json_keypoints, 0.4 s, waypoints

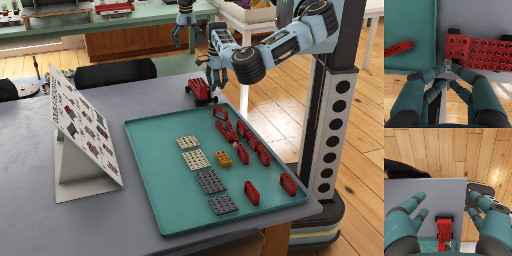R 459 -282 921, 0 1 -100, -98 -21 0, 80, tips 19 -48 131, 19 48 131, -19 48 131, -19 -48 131. L 369 18 839, 0 0 -100, 30 -95 0, 5, tips 19 10 131, 19 -11 131, -19 -11 131, -19 11 131. Base. Camera 574 1417 1510, -6 -85 -52, -100 9 -3
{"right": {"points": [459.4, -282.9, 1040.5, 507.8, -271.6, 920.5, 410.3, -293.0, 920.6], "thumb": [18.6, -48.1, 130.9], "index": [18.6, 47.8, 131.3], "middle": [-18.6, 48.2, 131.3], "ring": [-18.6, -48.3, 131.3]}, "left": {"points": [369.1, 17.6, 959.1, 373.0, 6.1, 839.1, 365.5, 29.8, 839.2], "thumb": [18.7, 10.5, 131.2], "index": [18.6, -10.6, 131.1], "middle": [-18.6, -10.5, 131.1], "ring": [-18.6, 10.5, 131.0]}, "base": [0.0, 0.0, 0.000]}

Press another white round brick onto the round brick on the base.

{"right": {"points": [459.3, -281.3, 1040.7, 508.5, -271.3, 920.6, 409.9, -292.5, 920.8], "index": [18.6, 48.6, 131.2], "middle": [-18.6, 48.7, 131.2], "ring": [-18.6, -49.2, 131.2]}, "left": {"points": [369.2, 16.2, 955.1, 372.1, 6.4, 835.2, 366.1, 25.5, 835.1], "thumb": [18.8, 7.5, 129.7], "index": [18.6, -4.5, 128.8], "middle": [-18.6, -10.8, 131.2], "ring": [-18.6, 10.8, 131.1]}, "base": [-0.1, 0.1, 0.000]}
